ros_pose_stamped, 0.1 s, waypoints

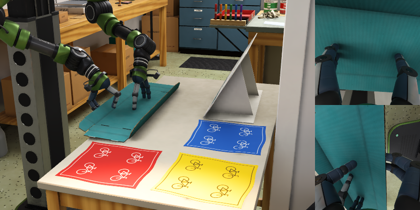R 301 -170 25, 29 -2 -96, -95 7 -29, 48, tips 0 -31 130, 12 34 132, -12 35 133. L 382 -18 20, 0 1 -100, 1 -100 -1, 126, tips 0 75 145, 12 -73 147, -12 -74 146. Base. Camera 1026 -1644 621, -31 89 -34, 95 33 -1
right_pose: {position: {x: 0.3014, y: -0.1703, z: 0.0253}, orientation: {x: -0.672, y: 0.725, z: -0.109, w: 0.099}}
right_gripper: {position: 0.0481}
right_thumb: {thumb_x: 0.0000, thumb_y: -0.0310, thumb_z: 0.1296}
right_index: {index_x: 0.0115, index_y: 0.0338, index_z: 0.1325}
right_middle: {middle_x: -0.0115, middle_y: 0.0346, middle_z: 0.1328}
left_pose: {position: {x: 0.3818, y: -0.0184, z: 0.0197}, orientation: {x: -1.000, y: -0.006, z: -0.002, w: 0.005}}
left_gripper: {position: 0.1261}
left_thumb: {thumb_x: 0.0000, thumb_y: 0.0750, thumb_z: 0.1452}
left_index: {index_x: 0.0115, index_y: -0.0731, index_z: 0.1473}
left_middle: {middle_x: -0.0115, middle_y: -0.0742, middle_z: 0.1464}
base: {forward: 0.0000, left: 0.0000, turn_left: 0.000}

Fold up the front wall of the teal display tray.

right_pose: {position: {x: 0.3038, y: -0.1674, z: 0.0303}, orientation: {x: -0.672, y: 0.727, z: -0.103, w: 0.097}}
right_gripper: {position: 0.0324}
right_thumb: {thumb_x: 0.0000, thumb_y: -0.0312, thumb_z: 0.1299}
right_index: {index_x: 0.0115, index_y: 0.0233, index_z: 0.1260}
right_middle: {middle_x: -0.0115, middle_y: 0.0232, middle_z: 0.1254}
left_pose: {position: {x: 0.3777, y: -0.0147, z: 0.0031}, orientation: {x: -1.000, y: -0.008, z: 0.002, w: 0.017}}
left_gripper: {position: 0.1172}
left_thumb: {thumb_x: 0.0000, thumb_y: 0.0685, thumb_z: 0.1481}
left_index: {index_x: 0.0115, index_y: -0.0667, index_z: 0.1497}
left_middle: {middle_x: -0.0115, middle_y: -0.0650, middle_z: 0.1499}
base: {forward: -0.0003, left: 0.0002, turn_left: 0.000}
